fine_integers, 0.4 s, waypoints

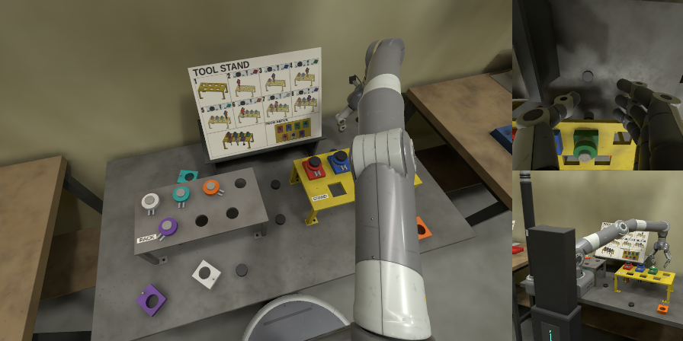R 734 -372 171, 0 -2 -100, -2 -100 2, 62, tips 0 -44 176, 30 41 178, 0 42 179, -30 41 178. Base. Camera 222 151 839, 52 -14 -84, -27 -96 0
73442,-37181,17091,31239,-375,-60,6232,0,-4355,17571,3034,4127,17830,0,4207,17867,-3034,4122,17761,0,0,0

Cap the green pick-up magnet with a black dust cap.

73488,-37163,15682,31239,-381,-90,6247,0,-4274,17573,3034,4128,17836,0,4089,17815,-3034,4125,17767,0,1,-2
